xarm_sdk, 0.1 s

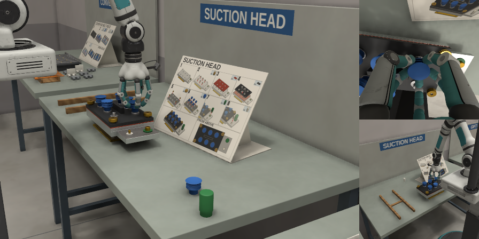R 448 -45 123, 1 2 -100, -77 -64 -2, 36, tips 0 -26 147, 24 -8 147, 15 21 147, -16 22 147, -25 -9 146. Base. Camera -186 -1327 526, 51 80 -31, 84 -54 0
arm.set_servo_cartesian([448.2, -45.0, 123.1, -178.8, 0.3, -50.0])
arm.set_gripper_position(196)
arm.move_thumb(0.0, -26.0, 146.5)
arm.move_index(24.2, -8.1, 147.2)
arm.move_middle(15.3, 20.9, 147.3)
arm.move_ring(-15.9, 21.6, 146.9)
arm.move_little(-25.4, -8.7, 146.4)
base.move(0.0, 0.0, 0.0)

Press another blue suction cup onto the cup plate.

arm.set_servo_cartesian([448.6, -45.2, 119.4, -178.8, 0.2, -49.8])
arm.set_gripper_position(111)
arm.move_thumb(0.0, -14.0, 141.6)
arm.move_index(8.2, -3.1, 139.2)
arm.move_middle(5.3, 6.9, 139.3)
arm.move_ring(-4.9, 8.6, 139.9)
arm.move_little(-10.4, -4.7, 139.4)
base.move(0.1, -0.1, 0.0)
